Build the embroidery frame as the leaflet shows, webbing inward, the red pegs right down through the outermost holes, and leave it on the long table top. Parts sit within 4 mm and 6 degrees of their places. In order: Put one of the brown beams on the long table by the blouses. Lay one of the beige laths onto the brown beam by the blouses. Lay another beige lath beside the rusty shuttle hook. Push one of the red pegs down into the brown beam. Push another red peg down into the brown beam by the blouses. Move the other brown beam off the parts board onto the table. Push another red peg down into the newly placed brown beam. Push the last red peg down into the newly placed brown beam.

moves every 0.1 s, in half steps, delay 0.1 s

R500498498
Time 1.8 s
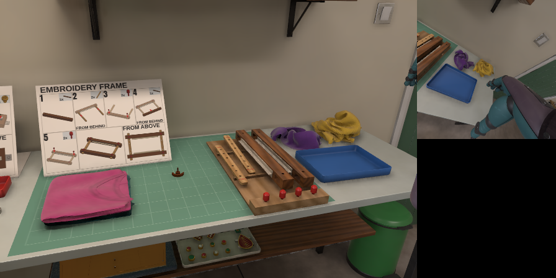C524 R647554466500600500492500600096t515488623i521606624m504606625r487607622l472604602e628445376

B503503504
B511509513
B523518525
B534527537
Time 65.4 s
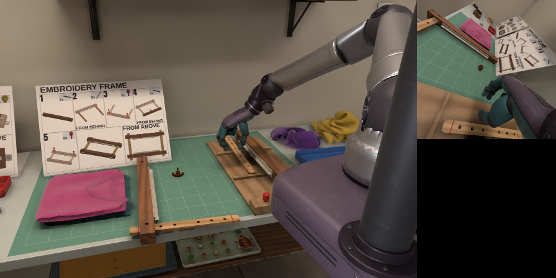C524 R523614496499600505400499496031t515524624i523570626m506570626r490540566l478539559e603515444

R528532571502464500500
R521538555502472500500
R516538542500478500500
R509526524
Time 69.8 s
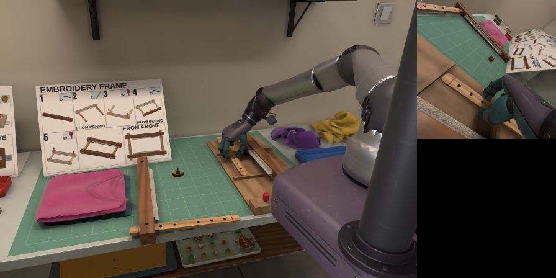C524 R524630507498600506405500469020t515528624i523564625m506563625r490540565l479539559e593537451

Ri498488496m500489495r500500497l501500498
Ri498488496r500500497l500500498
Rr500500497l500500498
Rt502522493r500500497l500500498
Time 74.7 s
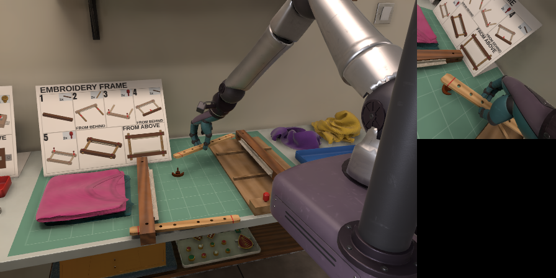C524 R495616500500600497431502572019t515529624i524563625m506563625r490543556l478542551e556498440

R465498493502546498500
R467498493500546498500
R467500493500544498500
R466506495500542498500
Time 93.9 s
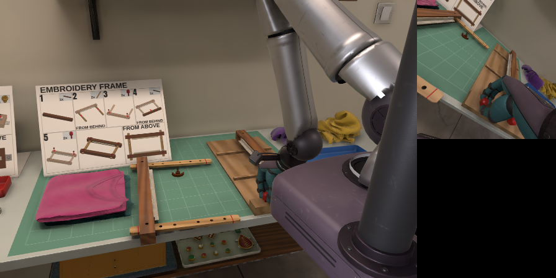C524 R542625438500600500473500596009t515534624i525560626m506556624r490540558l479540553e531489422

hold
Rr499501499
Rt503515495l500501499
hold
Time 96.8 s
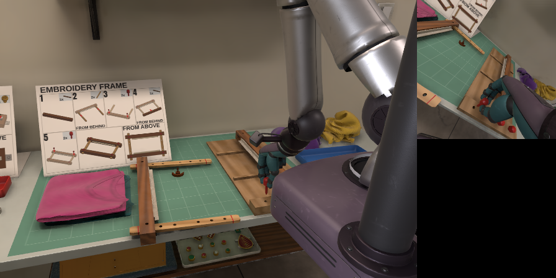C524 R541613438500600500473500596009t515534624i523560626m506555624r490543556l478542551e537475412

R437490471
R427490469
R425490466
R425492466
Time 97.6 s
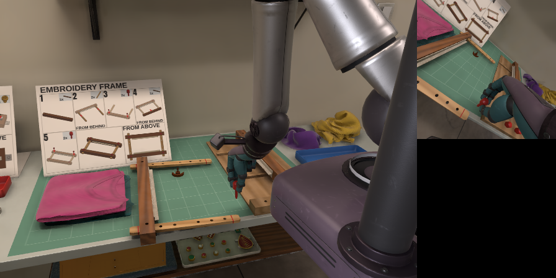C524 R519611429500600500473500596009t515534624i523560626m506555624r490543556l478542551e526472393

R421496469i498485494m500498500e462506419
R420498471e462510419
R418500473e464514419
R420502471e466518419
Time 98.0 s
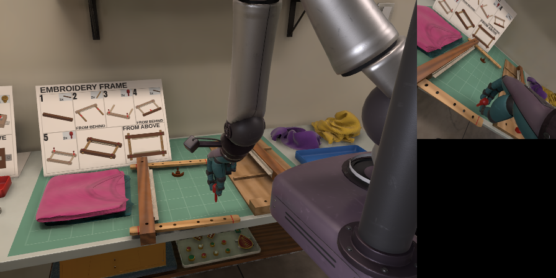C524 R505610424500600500473500596008t515534624i525559626m506556625r490543556l478542551e520473381

R420502471e466522415
R420500471e468524410
R420498471e468530399
R420498471e468540389
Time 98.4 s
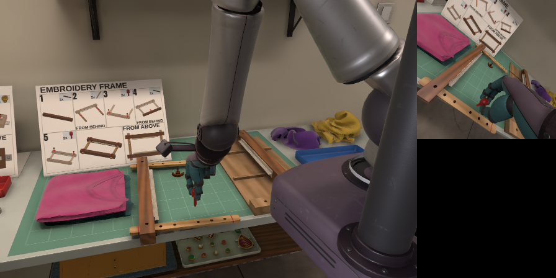C524 R492611420500600500473500596008t515534624i525559626m506556625r490543556l478542551e514476368

R420500471e474538409
R418500471e484522460
R418502471e492506509
R424506472e493502533
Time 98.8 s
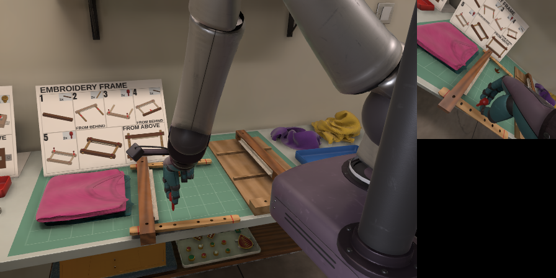C524 R479611415500600500472500596008t515534624i525559626m506556625r490543556l478542551e510481354

R428512473e488508536
R440514475e486514528
R451512482e486516520
R469508490
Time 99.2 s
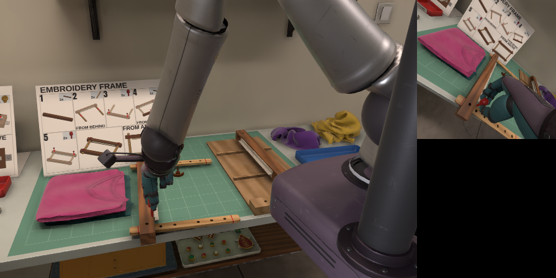C524 R467613411500600500473500596008t515534624i525559626m506556625r490543556l478542551e508482359

hold
Rt504516495
hold
hold
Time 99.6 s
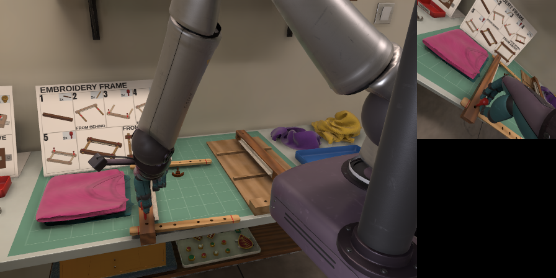C524 R464614411500600500473500596008t515534624i525559626m506556625r490543556l478542551e507483360

hold
R502500498
R502502498
R503504496502500502500
R503506496
R505506497504500503500
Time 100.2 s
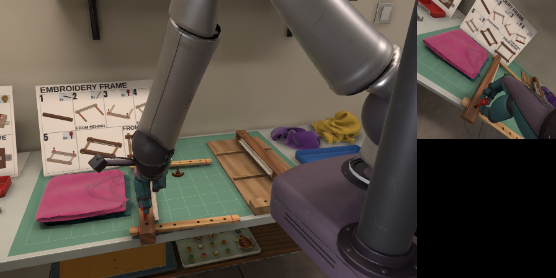C524 R464614410499600500473499596008t515534624i525559626m506556625r490543556l478542551e507484360

R505506497
R504506499503500505500
R504506499
R504506499
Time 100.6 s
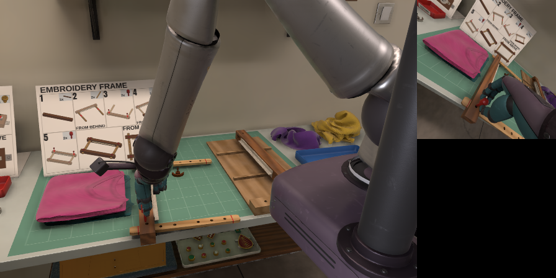C524 R465616410498600502473498596008t515534624i525559626m506556625r490543556l478542551e506486356

R504506499
R504506499t505516495
R504506499
R504506501
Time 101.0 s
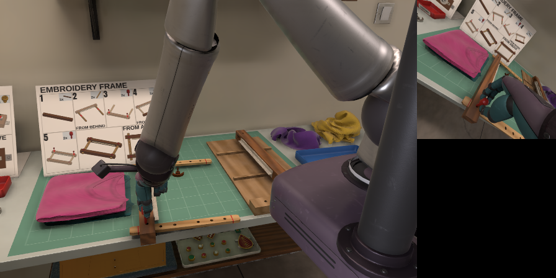C524 R465617410497600502473497596008t515534624i525559626m506556625r490543556l478542551e505487354

R502508500
R502508500
R502498500
hold
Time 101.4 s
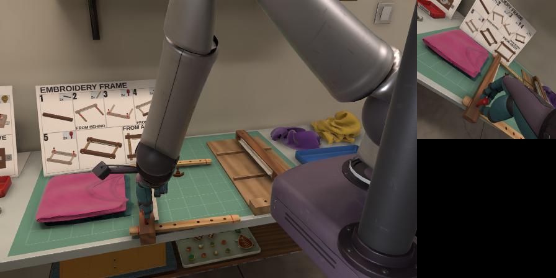C524 R465617410497600502473497596008t516534624i525559626m506555625r490543556l478542551e504488353

hold
hold
hold
hold
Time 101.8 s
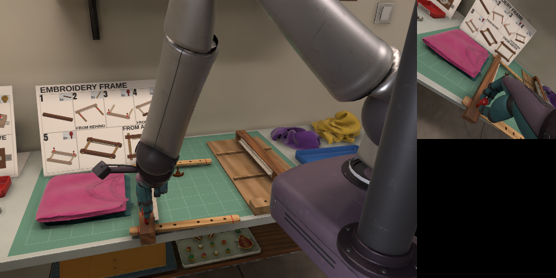C524 R465617410497600502473497596008t516534624i525559626m506555625r490543556l478542551e505488354

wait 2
R502500498
R502502498
R502504498
R502504498
R502504498
hold
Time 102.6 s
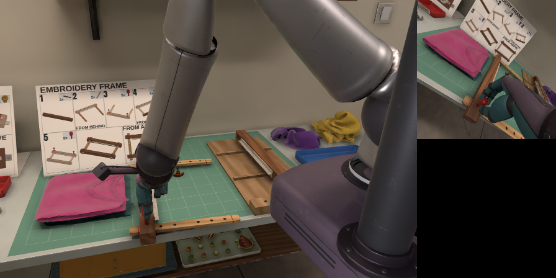C524 R465618410497600502473497596008t516534624i525559626m506555625r490543556l478542551e504488353

R502504500
R502504500
R502506498
R502506498
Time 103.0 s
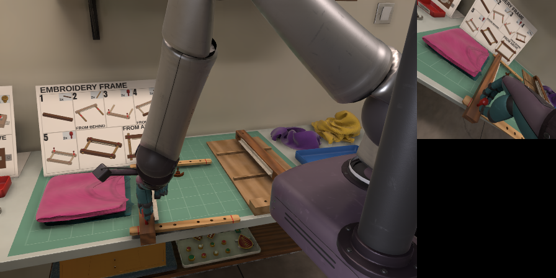C524 R465619410497600502473497596008t516534624i525559626m506555625r490543556l478542551e504489353

R502506498
R502506498
hold
R500504498
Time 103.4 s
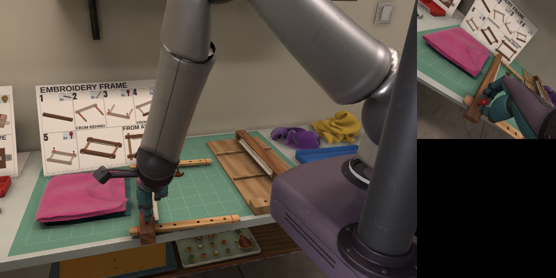C524 R465620410497600502473497596008t516534624i525559626m506555625r490543556l478542551e503490353

R500504498
R502506498
R502506500
R502506500
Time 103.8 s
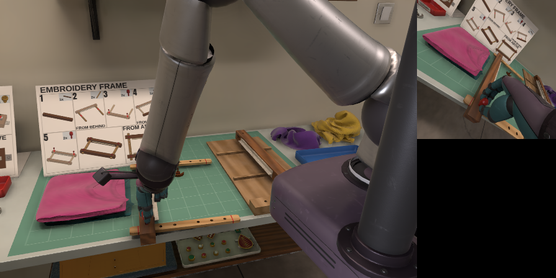C524 R465621410497600502473497596008t516534624i525559626m506555625r490543556l478542551e503491352

R502506500
R502506498
R502506498
R502506498
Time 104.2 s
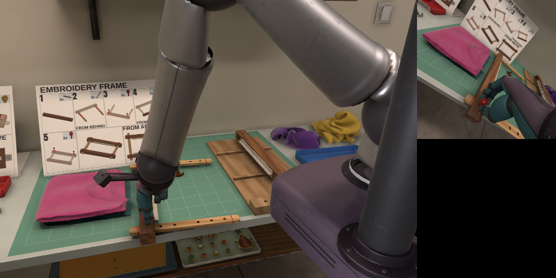C524 R465622410497600502473497596008t516534624i525559626m506555625r490543556l478542551e502492352

R502506500
R502506500
R500506500
hold
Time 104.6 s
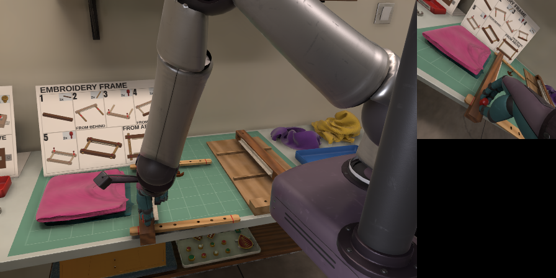C524 R465623410497600502473497596008t516534624i525559626m506555625r490543556l478542551e501493351

R502504498
R502504498
R502504498
R502504498
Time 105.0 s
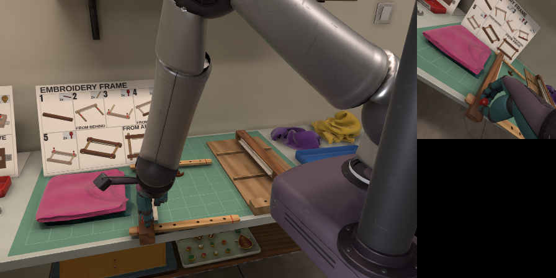C524 R465624410497600502473497596008t516534624i525559626m506555625r490543556l478542551e501494351

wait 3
Rt503515495m500498499
hold
hold
R504500501t502509497i497492497
R504498501t500502500i500499500m500499500
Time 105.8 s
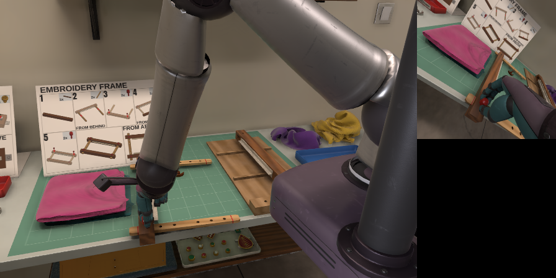C524 R465624410497600502473497596008t516534624i525559626m506555625r490543556l478542551e501494351

Rt500498500i500502500m500502500
Rt500496500i501503500m500504500
Rt500492500i500507500m500511500r500499501l500499501
Rt500489500i500510499m500515500r500500503
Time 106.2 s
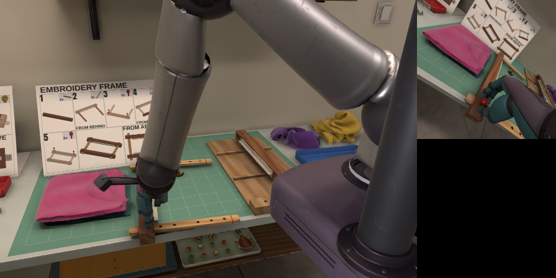C524 R465624410497600502473497596014t516531624i525562626m506558625r490543556l478542551e501494351

Rt499492500i499507499m500510500r500499504l500499504
Ri499503500r500497505l500499504
Rr500498506l501499506
Rt500501500i499499500
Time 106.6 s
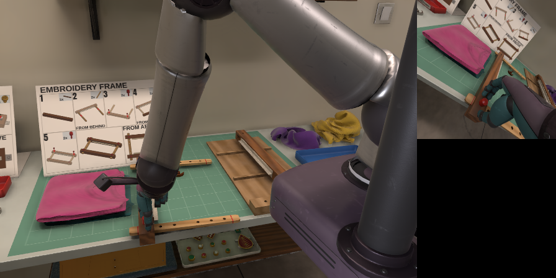C524 R465624410497600502473497596033t515522624i524570625m506570625r490541561l478540555e501494351

Rt500501500r500500504l500500503
Rl500500502
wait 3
R502496500
R502492500
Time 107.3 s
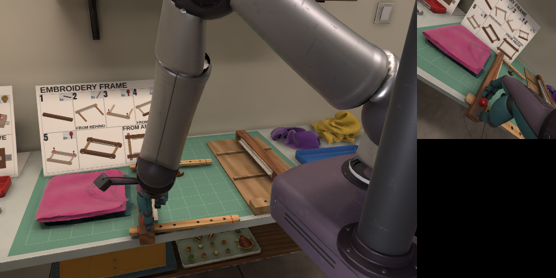C524 R465624410497600502473497596032t515523624i523569625m506570625r490540566l478539559e501494351

R502486500t500501500
R504480503
R504478503
R501478506
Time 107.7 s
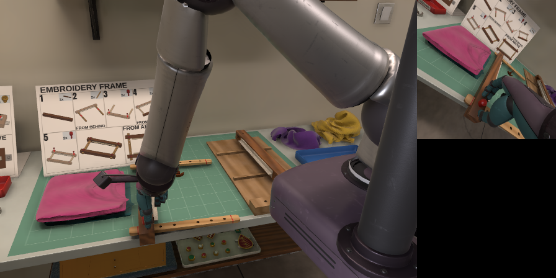C524 R465622410497600502473497596031t515524624i523569625m506570625r490540566l478539559e502493352

R498480508
R498480512
R495482513
R496486518
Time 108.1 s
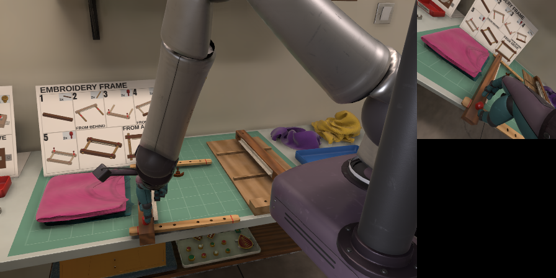C524 R464619412497600502473497596031t515524624i523569625m506570625r490540566l478539559e503489355

R496492520e498500510
R494496519e496504509
R494498517e496504507
R497498514e496504509
